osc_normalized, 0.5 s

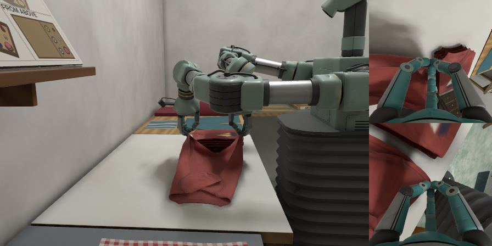R 350 -95 109, -6 -36 -93, -100 -2 7, 1, tips 0 -8 148, 6 5 149, -7 5 148. L 561 -101 108, 7 -39 -92, 53 -76 36, 0, tips 0 7 147, 8 -5 148, -6 0 144. Base. Camera 419 1055 368, 12 -97 -20, -99 -12 -2

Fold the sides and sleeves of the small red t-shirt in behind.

[0.103, -0.067, -0.105, -0.067, -0.071, 0.030, 0.53, 0.000, 0.000, 0.000, 0.000, 0.000, 0.000, 0.000, 0.000, 0.000, -0.104, -0.061, -0.092, -0.047, 0.074, -0.037, 0.65, 0.000, 0.000, 0.000, 0.000, 0.000, 0.000, 0.000, 0.000, 0.000, 0.000, 0.000, 0.000]
